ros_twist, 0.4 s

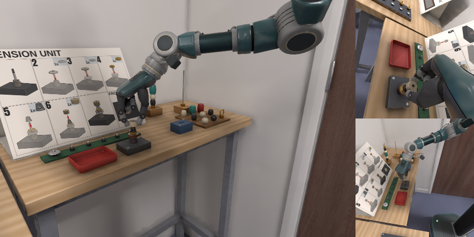R 487 -197 934, 1 1 -100, 58 82 1, 8, tips 15 31 124, 16 63 125, 7 45 63, -10 42 56, -22 42 51. Base. Camera 26 254 1154, 54 -78 -31, -82 -57 2

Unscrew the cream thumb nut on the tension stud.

twist: {linear: {x: 0.000, y: 0.000, z: 0.001}, angular: {x: 0.00, y: 0.01, z: 1.28}}
gripper: {position: 0.000}
thumb: {thumb_x: 0.000, thumb_y: 0.000, thumb_z: 0.000}
index: {index_x: 0.000, index_y: 0.000, index_z: 0.000}
middle: {middle_x: 0.000, middle_y: 0.000, middle_z: 0.000}
ring: {ring_x: 0.000, ring_y: 0.000, ring_z: 0.000}
little: {little_x: 0.000, little_y: 0.000, little_z: 0.000}
cmd_vel: {linear: {x: 0.000, y: 0.000}, angular: {z: 0.000}}
